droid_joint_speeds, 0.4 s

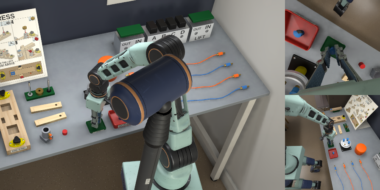R joints -18 22 21 124 -13 36 -10, 346 229 883, 0 0 -100, -85 52 0, 16. Torso joints 329. Base. Camera -798 423 2427, 62 -20 -76, -17 -98 12

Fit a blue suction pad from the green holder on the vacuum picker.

[0.14, -0.34, 0.11, -0.16, 0.23, 0.47, -0.22, 1.00, 0.000, 0.000, 0.000, 0.000]
